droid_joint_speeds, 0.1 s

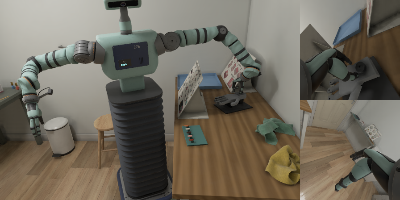R joints -46 70 36 126 84 -59 30, 284 -478 223, 0 0 -100, 100 0 0, 81, tips 13 -10 103, 18 89 104, 3 90 105. L joints 21 98 -81 69 -87 86 -44, 91 680 98, 1 0 -100, 96 28 1, 19, tips 12 -18 105, 13 -61 105, 5 -37 62. Torso joints 328. Base. Camera 1165 -184 676, -88 21 -42, 27 96 -8

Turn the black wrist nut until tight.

[0.00, 0.00, 0.00, 0.00, 0.00, 0.00, 0.00, 0.00, 0.000, 0.000, 0.000, 0.000, 0.000, 0.000, 0.000, 0.000, 0.000, 0.22, -0.20, 0.02, -0.33, -0.22, 0.33, -0.13, 0.76, 0.000, 0.000, 0.000, 0.000, 0.000, 0.000, 0.000, 0.000, 0.000, 0.000, 0.000, 0.000, 0.00]
